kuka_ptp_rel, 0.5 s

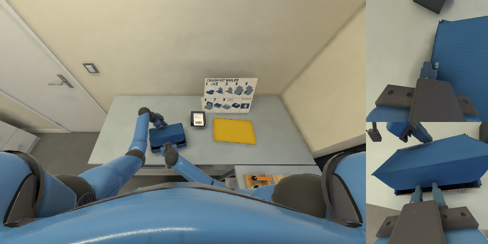R joints -55 -4 100 -24 -62 45, 405 108 118, 61 24 -76, 28 -96 -8, 28. L joints 4 21 65 30 -81 -83, 588 139 81, 12 -49 -87, -97 -24 -1, 0. Torso joints 843. Base. Head 0 58. Camera 99 0 904, 53 0 -85, 0 -100 0

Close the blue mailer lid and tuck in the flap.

R: PTP_REL {A1 2.52, A2 8.41, A3 -4.74, A4 6.84, A5 -16.06, A6 -5.02}
R: GRIP(28.4)
L: GRIP(0.4)
